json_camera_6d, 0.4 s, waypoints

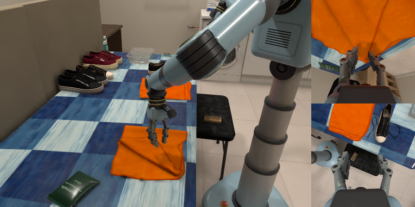R 325 -432 1489, -43 83 36, -27 -50 82, 75. L 14 148 908, 5 97 22, 87 -16 47, 29. Camera 1391, 1 -87 -49
{"right": {"position": [0.325, -0.432, 1.489], "rotation": [-0.861, -0.256, -0.440, -0.274, -0.496, 0.824], "gripper": 0.075}, "left": {"position": [0.014, 0.148, 0.908], "rotation": [-0.489, -0.171, 0.856, 0.871, -0.156, 0.466], "gripper": 0.029}}

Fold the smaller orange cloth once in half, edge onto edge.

{"right": {"position": [0.324, -0.432, 1.489], "rotation": [-0.861, -0.256, -0.441, -0.275, -0.496, 0.824], "gripper": 0.075}, "left": {"position": [-0.014, 0.116, 0.961], "rotation": [-0.048, -0.386, 0.921, 0.999, -0.031, 0.039], "gripper": 0.029}}
